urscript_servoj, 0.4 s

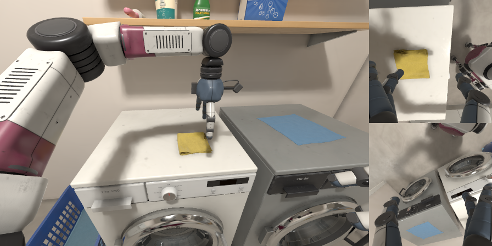R joints 159 39 89 114 120 93 147, 519 -121 1050, 16 6 -99, -34 94 0, 126, tips 0 -76 145, 23 102 130, 0 74 146, -23 102 130. L joints 160 41 62 89 -60 -91 79, 651 255 988, 0 -1 -100, -79 -62 1, 110, tips 0 63 146, 23 -103 129, 0 -64 147, -23 -102 129. Torso joints 58. Camera 289 57 1210, 68 55 -48, 63 -78 0
servoj([2.7773, 0.6800, 1.5502, 1.9967, 2.0947, 1.6249, 2.5662]) # right
rq_move(0) # right
set_thumb([0.000, -0.076, 0.145]) # right
set_index([0.023, 0.102, 0.130]) # right
set_middle([0.000, 0.074, 0.146]) # right
set_ring([-0.023, 0.102, 0.130]) # right
servoj([2.7861, 0.7073, 1.0758, 1.5503, -1.0492, -1.5878, 1.3829]) # left
rq_move(33) # left
set_thumb([0.000, 0.063, 0.146]) # left
set_index([0.023, -0.103, 0.129]) # left
set_middle([0.000, -0.064, 0.147]) # left
set_ring([-0.023, -0.102, 0.129]) # left
set_torso([0.058])

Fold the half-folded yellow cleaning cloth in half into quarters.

set_thumb([0.000, -0.075, 0.145]) # right
set_index([0.023, 0.103, 0.129]) # right
set_middle([0.000, 0.074, 0.147]) # right
set_ring([-0.023, 0.103, 0.129]) # right
servoj([2.8280, 0.7628, 1.2555, 1.7120, -1.0129, -1.7224, 1.6301]) # left
rq_move(0) # left
set_thumb([0.000, 0.076, 0.145]) # left
set_index([0.023, -0.102, 0.129]) # left
set_middle([0.000, -0.074, 0.147]) # left
set_ring([-0.023, -0.103, 0.129]) # left
